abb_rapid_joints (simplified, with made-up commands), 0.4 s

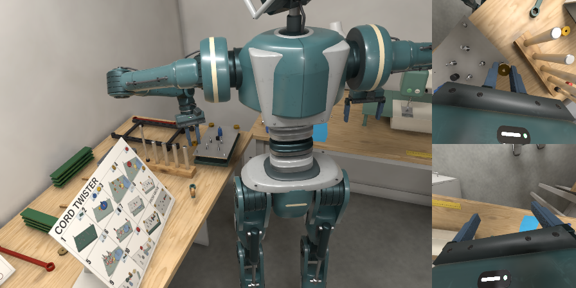R joints 67 88 -95 135 -111 71 -130, 273 -332 166, 0 0 -100, 0 100 0, 110. L joints 61 70 -94 110 85 -75 55, 298 319 97, -30 -8 -95, -27 96 0, 25. Torso joints 504. Base. Camera -903 210 869, 84 2 -55, -3 -100 -7
T_ROB_R: MoveAbsJ [67.4,87.7,-94.9,134.8,-110.7,71.5,-129.5], v10, fine, tool0;
T_ROB_R: g_MoveTo 110.0;
T_ROB_L: MoveAbsJ [60.9,70.2,-93.6,110.4,84.8,-74.6,55.4], v10, fine, tool0;
T_ROB_L: g_MoveTo 24.8;
Set_torso [504.5];
Set_base [0.0,0.0,0.0];

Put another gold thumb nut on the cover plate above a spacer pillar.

T_ROB_R: MoveAbsJ [67.5,87.8,-94.9,134.8,-110.7,71.5,-129.5], v10, fine, tool0;
T_ROB_L: MoveAbsJ [59.4,69.4,-94.3,110.6,83.4,-73.0,56.7], v40, fine, tool0;
T_ROB_L: g_MoveTo 20.9;
Set_base [0.1,0.0,0.0];
